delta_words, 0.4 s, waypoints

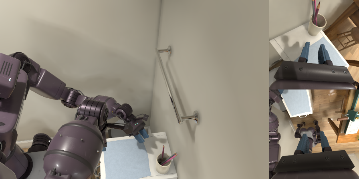R -117 692 394, -1 100 0, 16 0 -99, 34. L 51 1041 622, 58 59 -56, -61 -13 -78, 29. Camera 1173, 0 73 68, 100 -1 0

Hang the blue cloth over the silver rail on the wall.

R right 50 down 133 away 33 ccw 1 close 5 L left 18 down 12 away 21 tipaway 8 ccw 3 tipleft 18
